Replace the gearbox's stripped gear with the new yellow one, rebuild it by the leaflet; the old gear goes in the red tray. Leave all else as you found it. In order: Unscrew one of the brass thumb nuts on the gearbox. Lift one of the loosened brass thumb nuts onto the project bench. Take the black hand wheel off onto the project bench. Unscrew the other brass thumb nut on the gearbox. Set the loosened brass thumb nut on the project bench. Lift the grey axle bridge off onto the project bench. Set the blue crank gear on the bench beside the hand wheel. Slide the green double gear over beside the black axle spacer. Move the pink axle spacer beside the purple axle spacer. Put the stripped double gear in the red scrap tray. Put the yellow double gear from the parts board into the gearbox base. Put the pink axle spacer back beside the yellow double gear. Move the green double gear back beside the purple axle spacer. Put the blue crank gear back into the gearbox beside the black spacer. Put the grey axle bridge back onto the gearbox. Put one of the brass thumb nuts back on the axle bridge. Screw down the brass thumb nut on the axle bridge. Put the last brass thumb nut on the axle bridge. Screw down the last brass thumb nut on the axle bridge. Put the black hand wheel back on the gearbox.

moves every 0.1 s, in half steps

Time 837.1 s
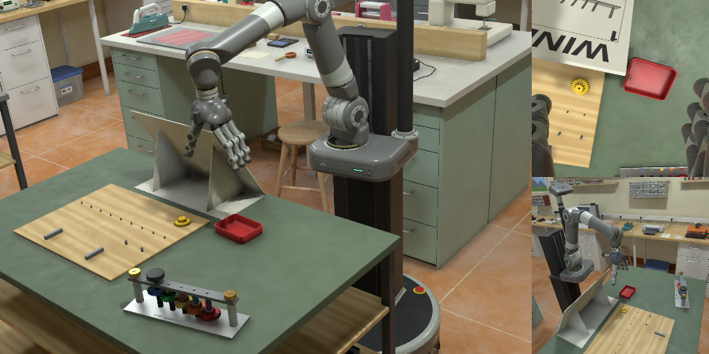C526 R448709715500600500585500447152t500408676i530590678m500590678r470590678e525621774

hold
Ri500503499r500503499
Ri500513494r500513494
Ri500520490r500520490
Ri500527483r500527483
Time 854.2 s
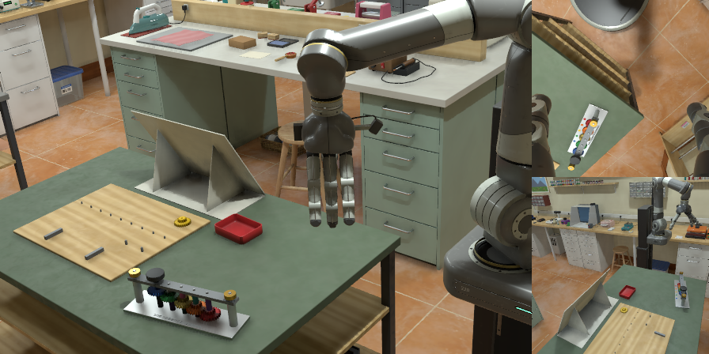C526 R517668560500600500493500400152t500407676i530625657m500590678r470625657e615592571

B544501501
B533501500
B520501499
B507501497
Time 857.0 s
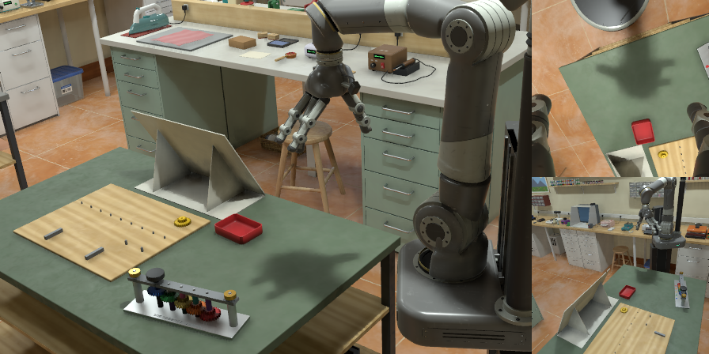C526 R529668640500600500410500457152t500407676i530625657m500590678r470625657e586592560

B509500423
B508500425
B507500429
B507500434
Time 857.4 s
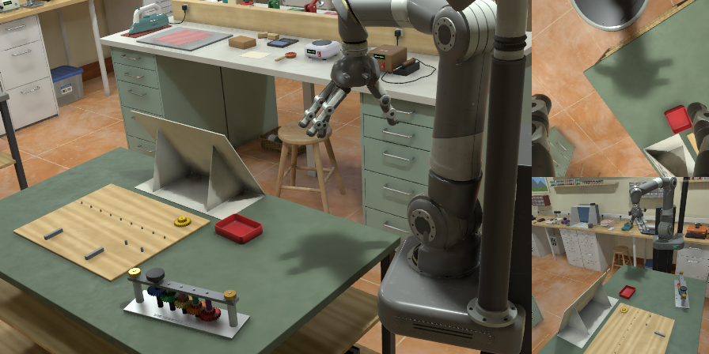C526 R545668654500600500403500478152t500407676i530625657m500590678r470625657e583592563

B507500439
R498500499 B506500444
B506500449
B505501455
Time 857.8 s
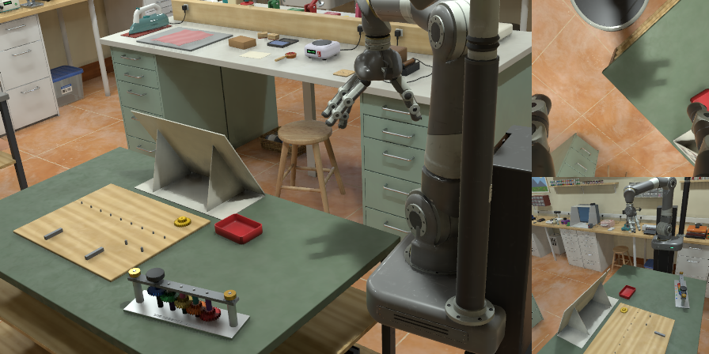C526 R559668661500600500400500495152t500407676i530625657m500590678r470625657e581592565

B504501462
B504501469
B503501475
R497500501 B502501481
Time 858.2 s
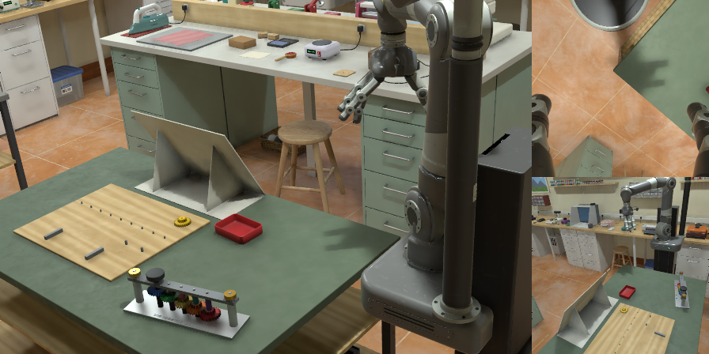C526 R567668665500600500400500505152t500407676i530625657m500590678r470625657e580592567

B502501489
hold
R498500499
hold
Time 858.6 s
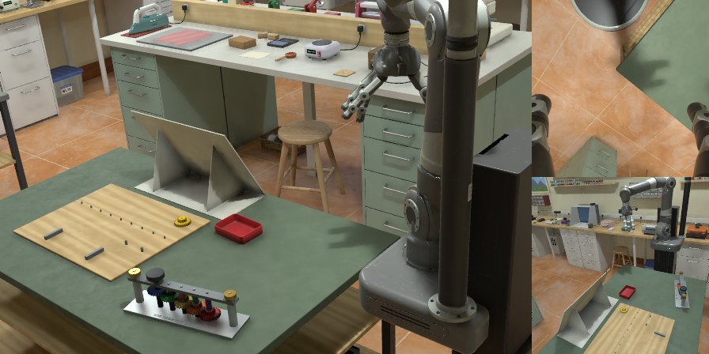C526 R569668665500600500400500507152t500407676i530625657m500590678r470625657e580592567

hold
hold
R484506492500506500500t500503500m500497500 B500500500
R464512483500514500500t500512500m500489500
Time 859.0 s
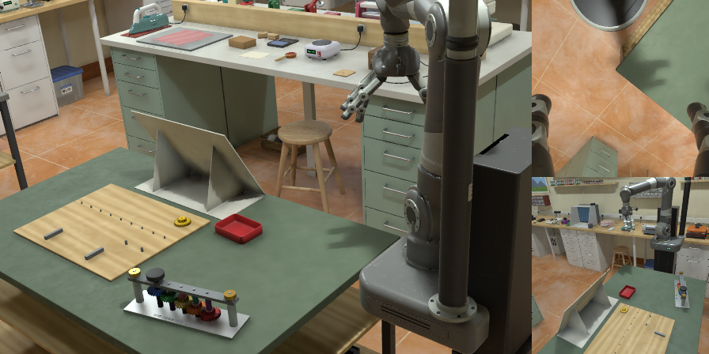C526 R567669665500600500400500509152t500408676i530625657m500589678r470625657e580592567

R441518475500524500500m500489500
R425524467500532500500t500510499m500490499
R417526464500534500500t500508499m500490499
R415524464500534500500t500507500m500489500
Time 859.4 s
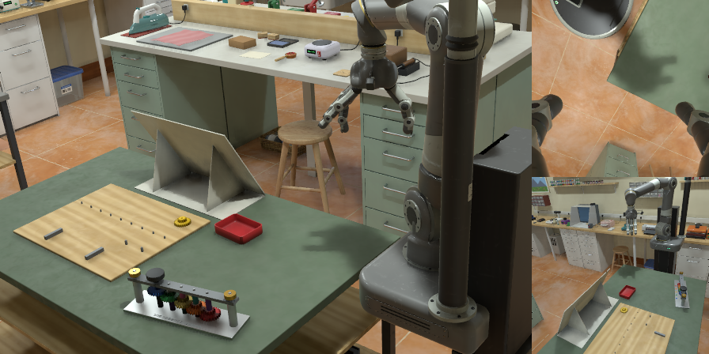C526 R552673658501600500405501531129t500422676i530625657m500574678r470625657e580592564

R415526464501534503500t500507500m500488500
R415526464501534503500t500507500m500488500
R416526462499534502500t500507500m500488500
R416526462499534502500t500507500m500488500
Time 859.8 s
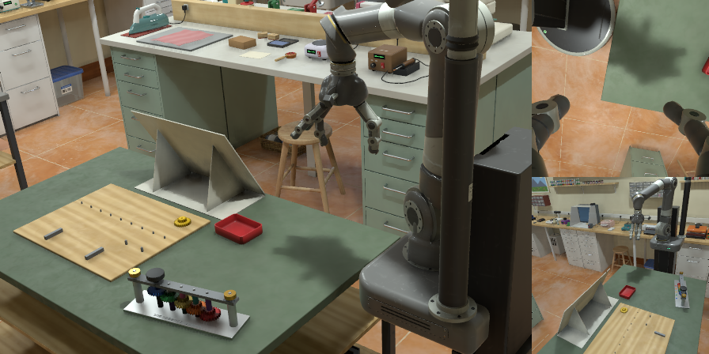C526 R533679650501600500417501555106t500430676i530625657m500559678r470625657e579592564

R415528464499534502500t500508499m500488500
R415528464499534502500t500509500m500488500
R415528464499534502500t500510500m500488500
R415526464501534503500t500510500m500488500
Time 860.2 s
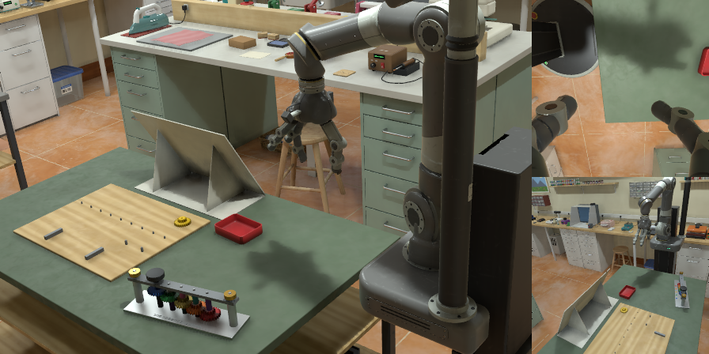C526 R514686642501600500434501575083t500439676i530625657m500545678r470625657e575591569

R416528462501534503500t500510500m500495500
R416528462499534502500t500509500m500496500
R415530464499534502500t500511500
R415530466501534503500t500512500m500498500
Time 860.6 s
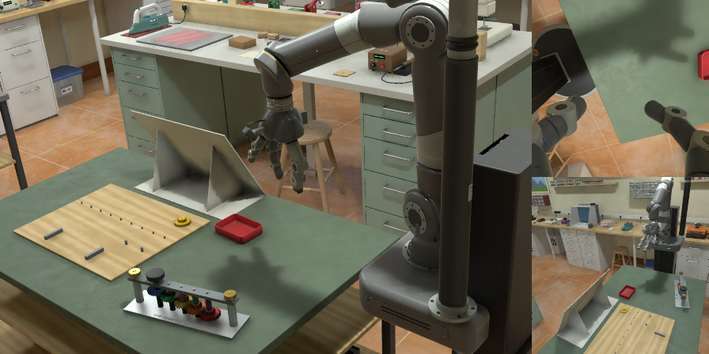C526 R496692633501600500456501590065t500450676i530625657m500538678r470625657e570591577

R415532464501534503500t500502500
R415532464501534503500t500507499i500497503m500486497r500497503
R415534466501534503500t500504500i500501500m500499500r500501500
R415536464499534502500t500505500
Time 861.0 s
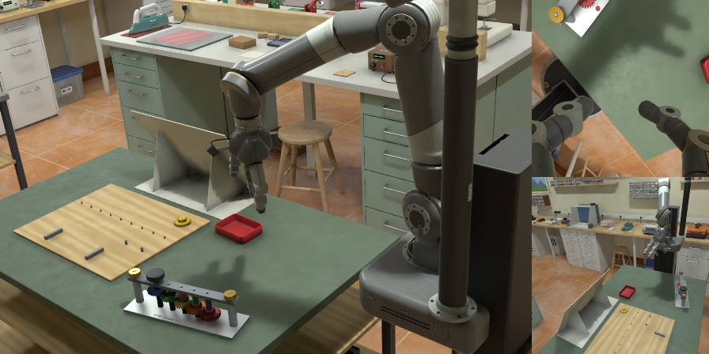C526 R477699625501600500482500598050t500458676i530624658m500531677r470624658e560593588

R415536466499534502500t500503500i500501499r500501499
R415538466501534503500
R415540464501534503500
R415540464501534503500m500501500r500502498e433532534
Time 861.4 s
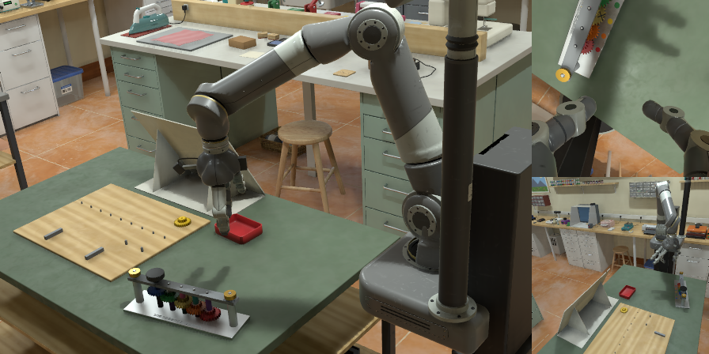C526 R458708617501600500508500600053t500460676i530623658m500536678r470623659e545599597

R415540466501534503500
R415540466501534503500
R416538466501534503500
R424536469501532503500
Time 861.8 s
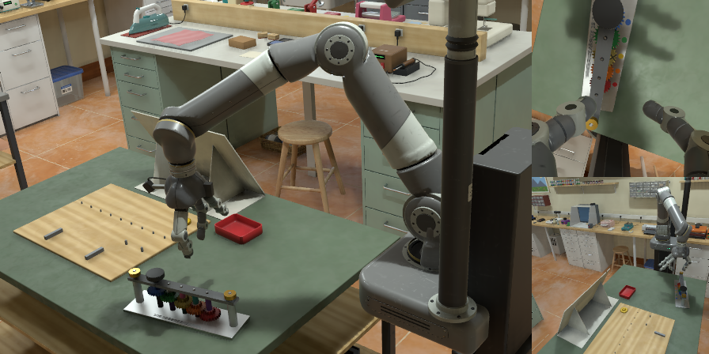C526 R439717609501600500534499594053t500460676i530623659m500537678r470623659e528608602

R442528477499524504500
R460518486499516504500
R480508495501508503500
hold
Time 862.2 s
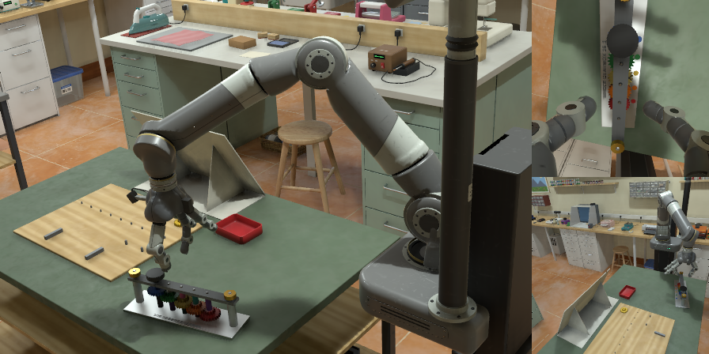C526 R430721604501600500547500588053t500460676i530623659m500537678r470623659e520613601

hold
hold
hold
R510500495500518500500
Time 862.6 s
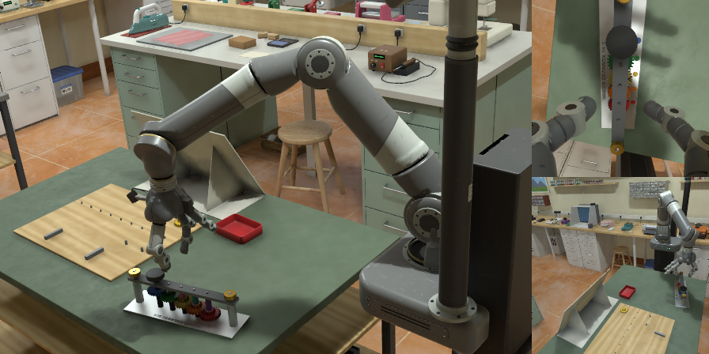C526 R430721605500600500547500588053t500460676i530623659m500537678r470623659e520613601

R524500487500538500500
R539498480500560500500
R549498475500578500500
R552498472500586500500e538468471
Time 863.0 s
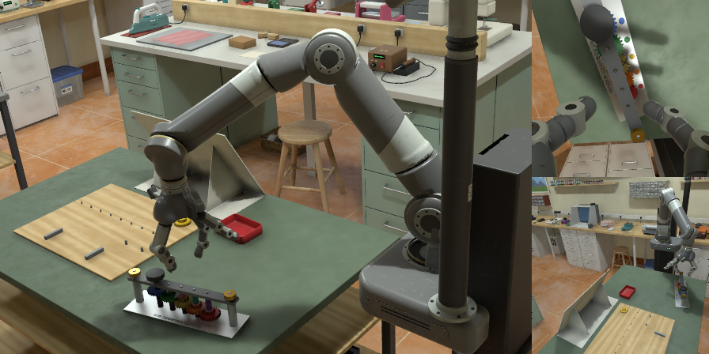C526 R437721601500600500580500560053t500460676i530623659m500537678r470623659e526608596

R554500473500588500500
R554500473500588500500
R552500474501584498500
R536500483501558498500
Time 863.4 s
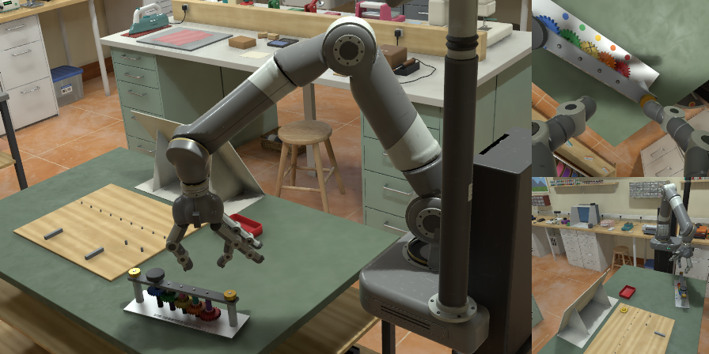C526 R449721594500600500600500497053t500460676i530623659m500537678r470623659e534601589

R518500491500530500500
R510502495498518499500
R510502495499516497500e503498486
R510502495501516498500e500498470
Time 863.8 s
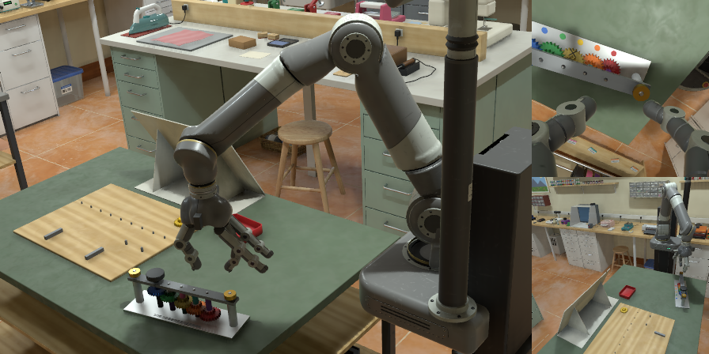C526 R453722593500600500597500477053t500460676i530623659m500537678r470623659e536600586

R511502493500516500500e502496458
R511502493500516500500e502496452
R510500495500516500500e500498451
R510500495500516500500e500500453
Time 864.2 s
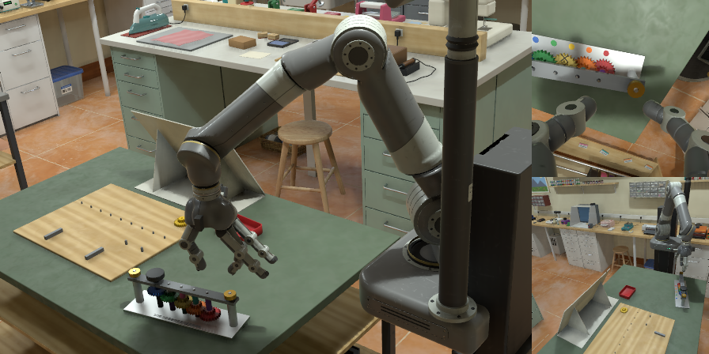C526 R455722592500600500594500465053t500460676i530623659m500537678r470623659e536599576

R510502495500516500500e500500453
R512504496501518498500e496504450
R513508494501520498500e496506446
R513512494502520501500e495510443
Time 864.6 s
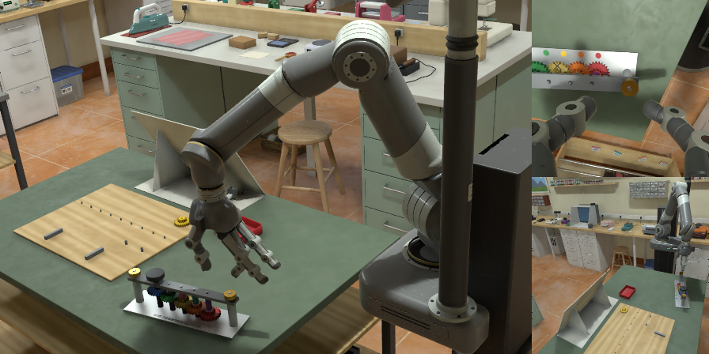C526 R457723590500600499588499452053t500460676i530623659m500537678r470623659e536600565

R513514494502520501500e495512443
R513514494500520500500e492514444
R513512494500520500500e492516446
R513514494500520500500e491518448
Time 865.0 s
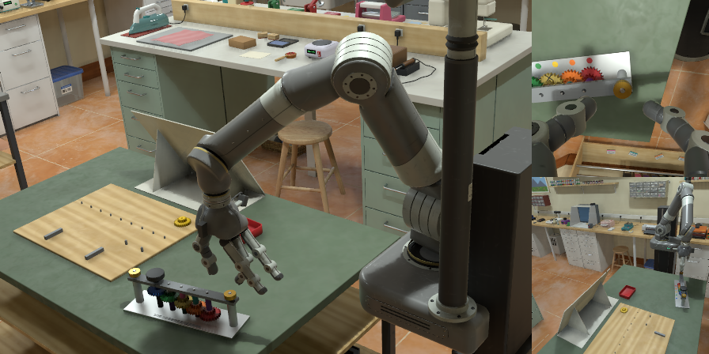C526 R460726589500600500579500439053t500460676i530623659m500537678r470623659e535603553

R510524497500514500500e484522454
R504532499500508500500e479524463
R502524501
hold
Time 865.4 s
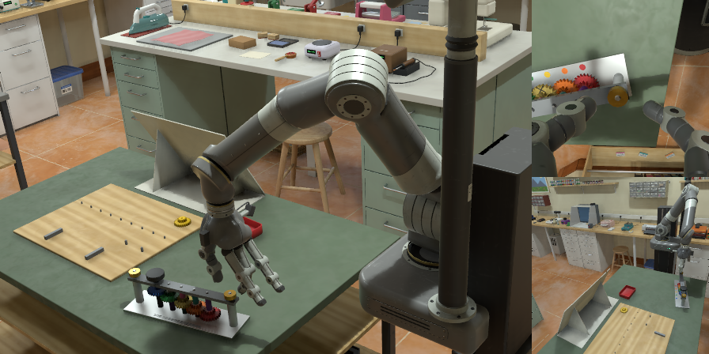C526 R461731588500600500574500433053t500460676i530623659m500537678r470623659e531607545

hold
hold
R496514499t500504500m500496500r500502498e486514485
R496526501t500505500m500495500e475526470
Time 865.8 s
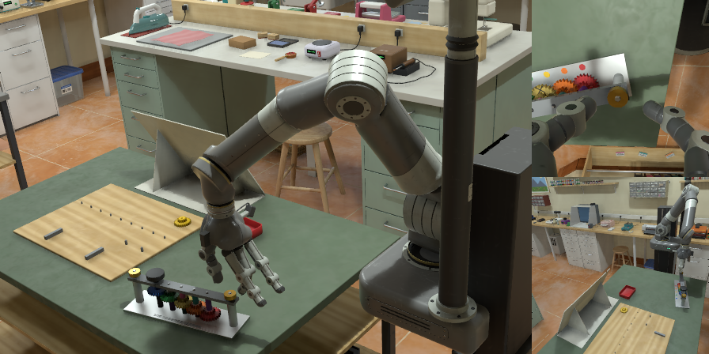C526 R461732588500600500574500433052t500461676i530623659m500536678r470623659e530608544

R496530501t500505500m500495500e473530469
R497528501t500505500m500495500
R501516503t500505500m500495500
Rt500505500m500495500
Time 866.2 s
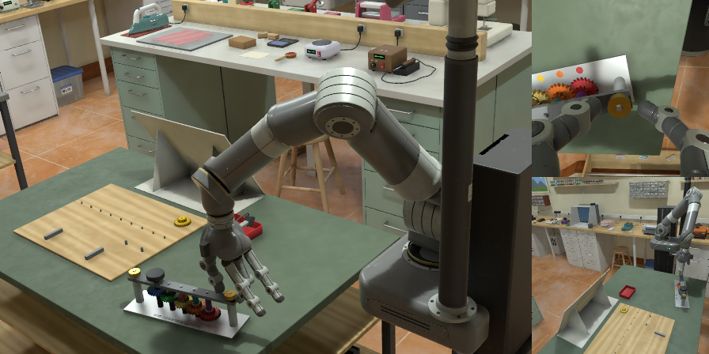C526 R461738589500600500574500433040t500467676i530623659m500530678r470622659e526613540

R500500500t500505500m500495500
Rt500505500m500495500
R500500500t500505500m500495500
Rt500505500m500495500
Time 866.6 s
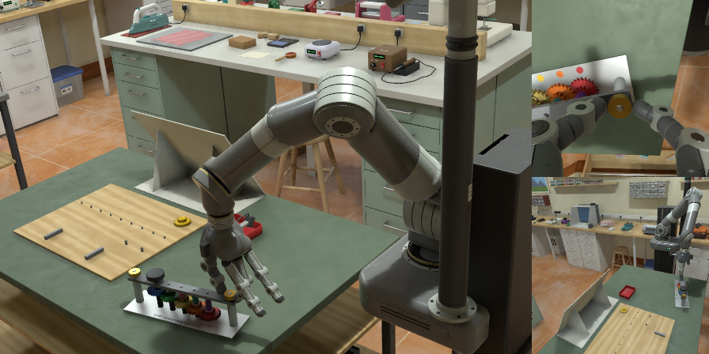C526 R461738589500600500575500433028t500472676i530623659m500524678r470622659e526613540

Rt500505500m500495500
Rt500505500m500495500
Rt500503499i500501499m500494498r500502498
R500500500500492500500t500510496i500498501m500484493r500499501
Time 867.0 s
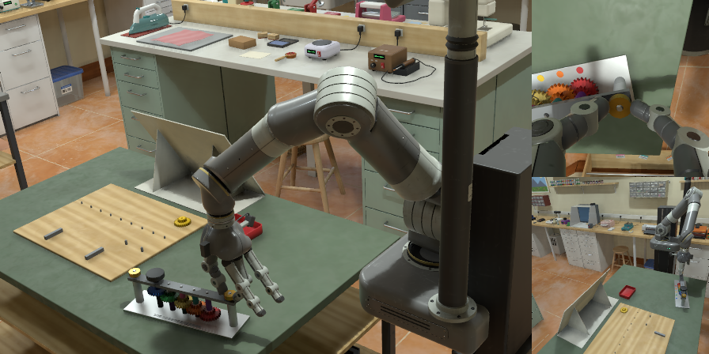C526 R461738589500600500575500434022t500475676i530622659m500521678r470622660e526613540

R500500500500454500500t500517493i500495504m500474488r500495504
R501500503500416500500t500518492i500492506m500472487r500492506
R501498503500398500500t500519493i500494505r500491507
R501498503500394500500i500496503r500492506
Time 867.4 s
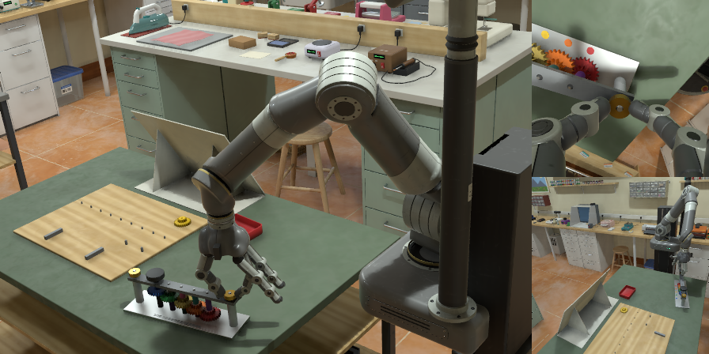C526 R461738589500600500600500492020t500477675i530610669m500520677r470613666e527609547

R501498503500394500500i500498501r500492505
R501498503500394500500r500495503
R499498502500394500500i500498501r500496502
R499498502500394500500i500496503r500494503
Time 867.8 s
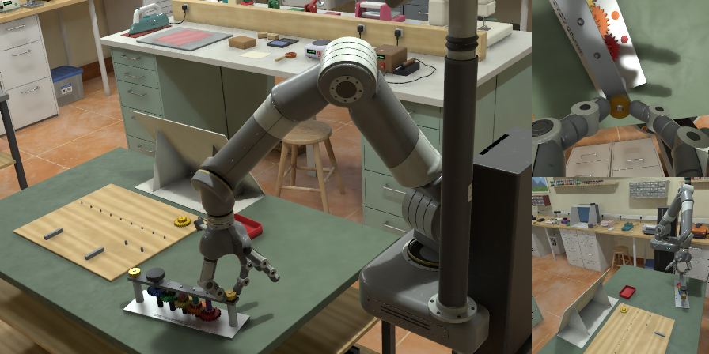C526 R461738589500600500573500568020t500477675i530608670m500520677r470606671e529605557

R499498502500394500500i500495503r500494503
R499498502500396500500i500497502r500494503
R499498502500396500500i500501499r500494503
R499498502500394500500i500499500r500495502
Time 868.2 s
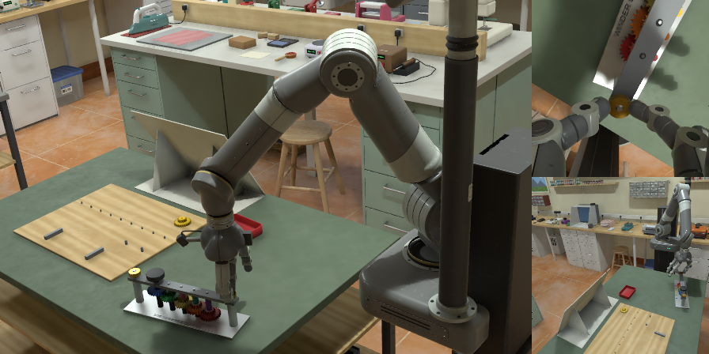C526 R460738589500600501501499600020t500476675i530605672m500520677r470598675e530603565

R499498502498394499500
R499498502498394499500i500497502r500497501
R499498502500394500500i500496502
R500498500500396500500
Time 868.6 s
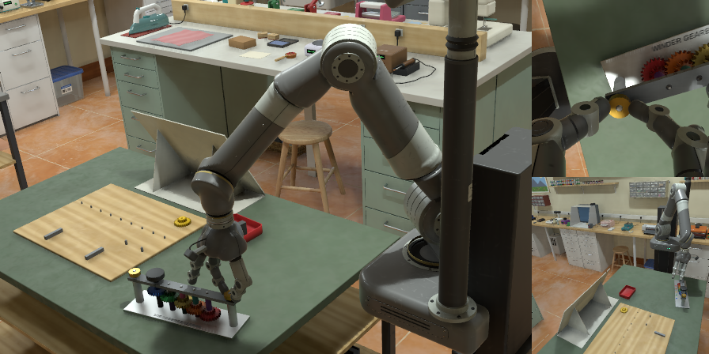C526 R460738589500600500427500568020t500476675i530601674m500519677r470595676e531602571

R500498500500396500500i500499500
R500498500500394500500i500498501
R500498500500394500500e503498516
R500498500498394499500
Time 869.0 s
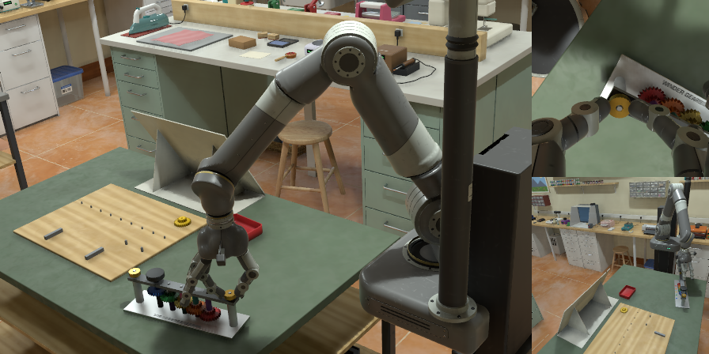C526 R460738589500600500400500493020t500476675i530598675m500519677r470595676e532602576

R500498500500394500500
R500498500500396500500
R500498500500394500500
R500498500500394500500
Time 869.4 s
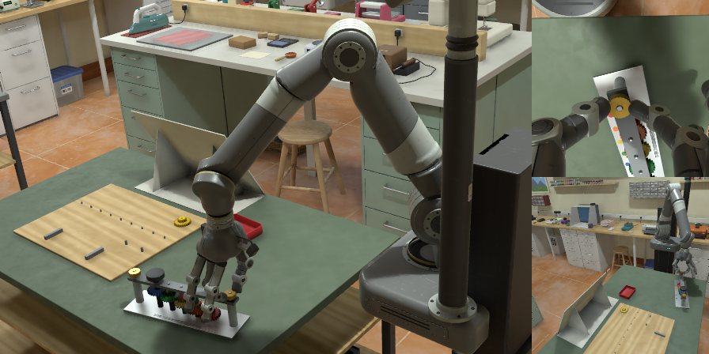C526 R460738588500600500437500422020t500477675i530598675m500520677r470595676e532601581

R500498500500394500500
R500498500500394500500
R500498500500396500500
R502498501500394500500e501500515
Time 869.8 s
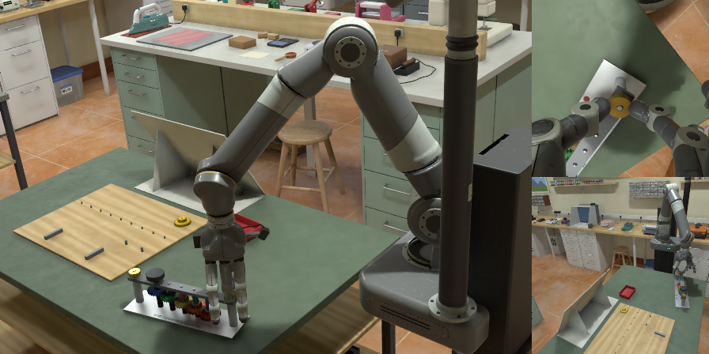C526 R460738588500600500514500401020t500477675i530598675m500520677r470595676e533601586

R502498501500394500500
R502500501500396500500
R502498501501394498500
R502498501501402498500
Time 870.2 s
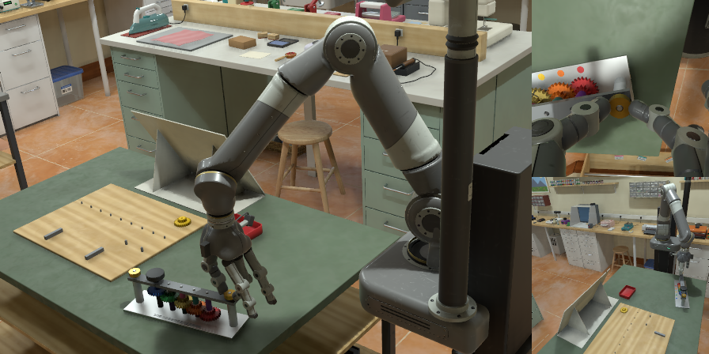C526 R461738589500600501581500442020t500477675i530598675m500520677r470595676e533602590

R500500500498440499500
hold
R500498500500498500500
hold
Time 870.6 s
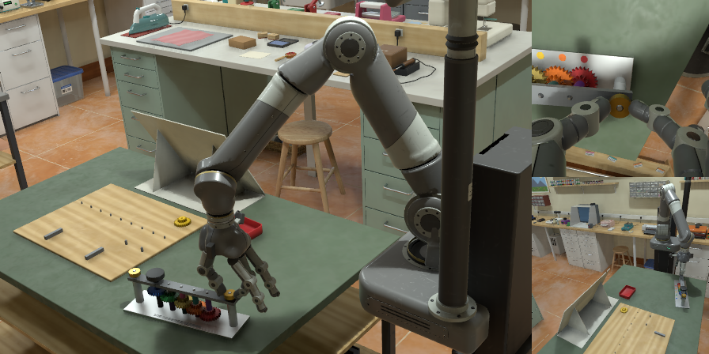C526 R461738589500600500590500457020t500477675i530598675m500520677r470595676e534602592

Rt500514495i500499500m500479492
Rt500505499i500499500m500492498
Rt500499500i500501500m500501500
Rt500498500i500501500m500502500
R502500501500508500500t500497499m500503499
R500500500500546500500t500496499m500503499
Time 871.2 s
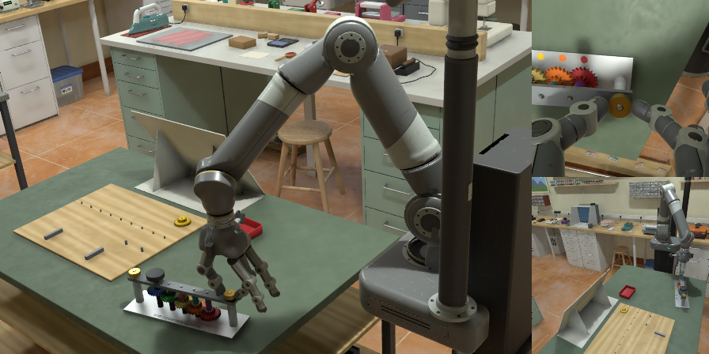C526 R461738589500600500589500455025t500474676i530598675m500523678r470595676e534602592

R500500500500586500500t500495500i500513492m500505500r500514493
R499500497500604500500t500497500i500515491r500517491
R501500498500606500500i500516490r500517490
R500500500500606500500i500514490r500516489e497498471
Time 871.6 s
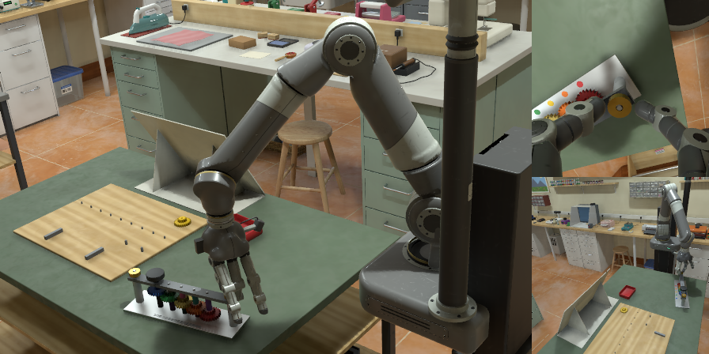C526 R461738588500600500536500407033t500470675i530613667m500527678r470610668e533601588

R500500500500608500500i500510492r500513490
R498500499500606500500r500509493
R499500502500606500500i500504496m500501500r500505496
R499500502500606500500i500504496
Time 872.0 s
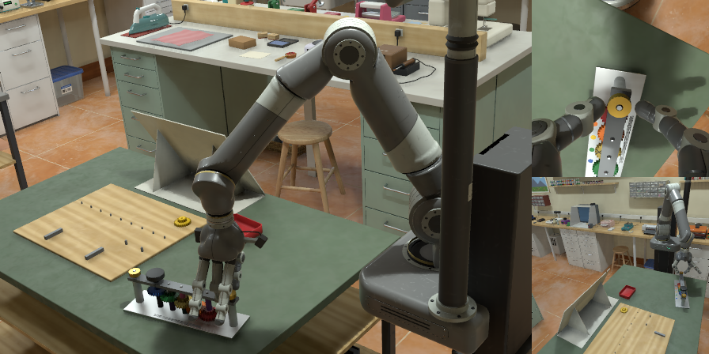C526 R460738589500600500455500411034t500470675i530621661m500527678r470624658e532601583

R500500500500606500500i500505496
R500500500500606500500i500503497
R500500500500606500500i500504496
R500500500500604500500i500502498
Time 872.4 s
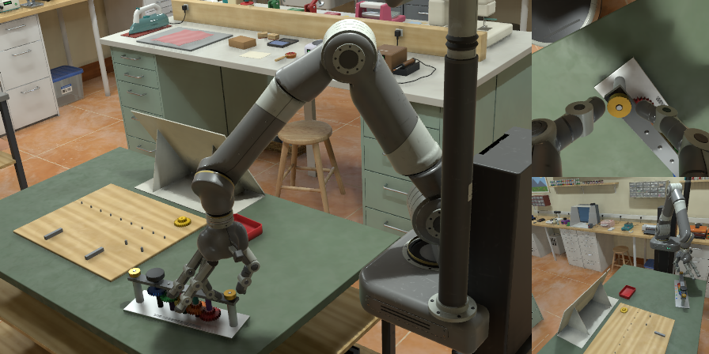C526 R460738589500600500404500472034t500470675i530623658m500528678r470624658e532601578

R501500503500606500500
R501500503500606500500e497502471
R502500501500606500500
R501500498500606500500
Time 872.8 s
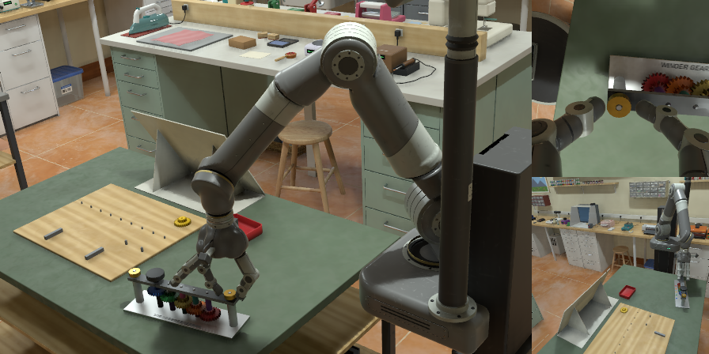C526 R460738589500600500415500552034t500470675i530625656m500528678r470624658e531602573

R502500501500606500500
R501500503500604500500
R500500500500606500500
R500500500502606501500
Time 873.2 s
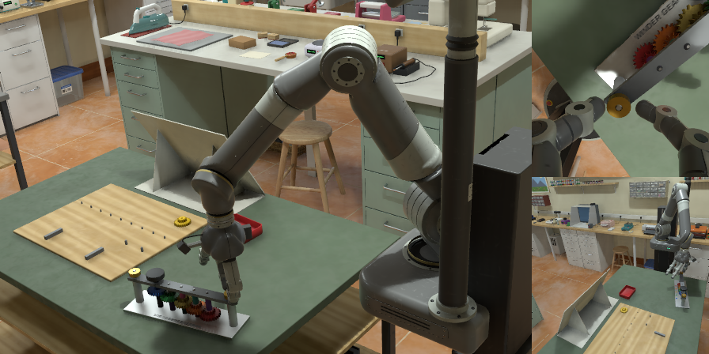C526 R460738589500600500480500598034t500470675i530625656m500528678r470624658e530602568

R502500501502606501500
R503500499500606500500
R501500498500604500500
R500500500500604500500e493510459
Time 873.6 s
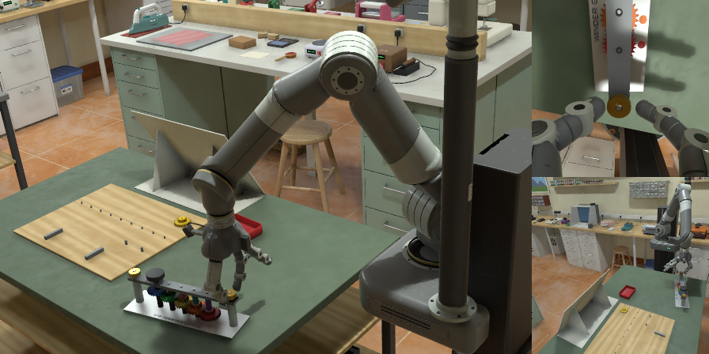C526 R461738589500600500558500581034t500470675i530625656m500528678r470624658e530604561

R500500500500606500500
R501500498500606500500
R500502500500606500500
R500500500502606501500
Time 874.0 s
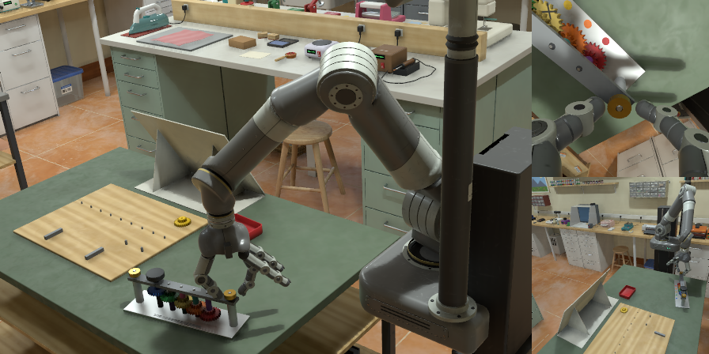C526 R461738589500600500599500512034t500470675i530625656m500528678r470624658e528607552

R501500498500606500500
R501500498500604500500
R500502500501598498500
R500500500500560500500
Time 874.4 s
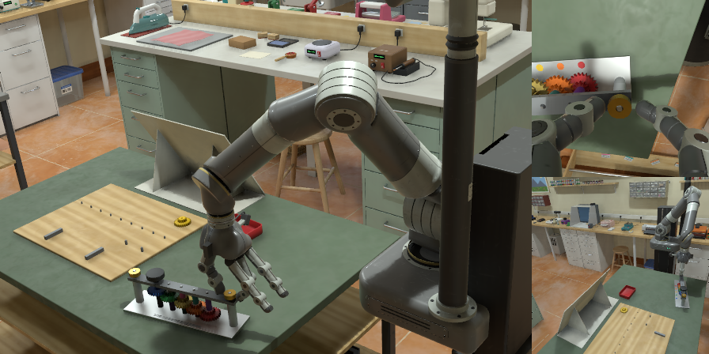C526 R461738589500600500578500437034t500470675i530625656m500528678r470624658e526612541

R500500500
R501500503500500500500
hold
Rt500503500m500496500
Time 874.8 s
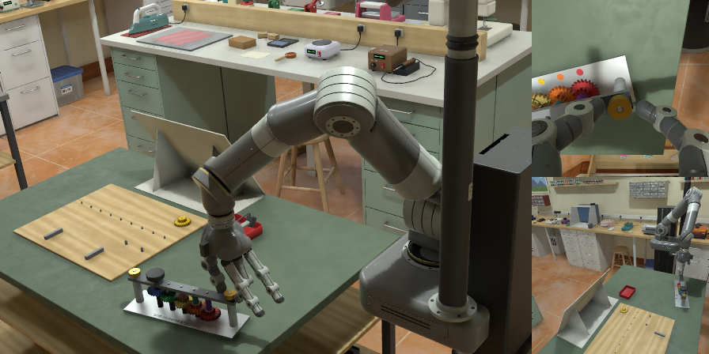C526 R461738589500600500572500431034t500470675i530625656m500528678r470624658e526613540

Rt500504500m500495500e501506492
hold
R501500498t500504500m500495500
Rt500504500m500495500
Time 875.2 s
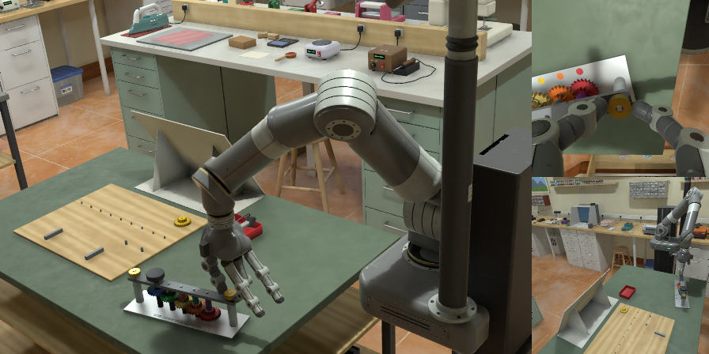C526 R461738588500600500572500431026t500474675i530625656m500523678r470624658e526614539

Rt500499500m500495500
Rt500502500i500499501m500496499
R500500500t500507498i500494505m500489496r500498502
R499500502500494500500t500514495i500493506m500481492r500494505
R499500502500456500500t500514495i500492506m500480491r500490508
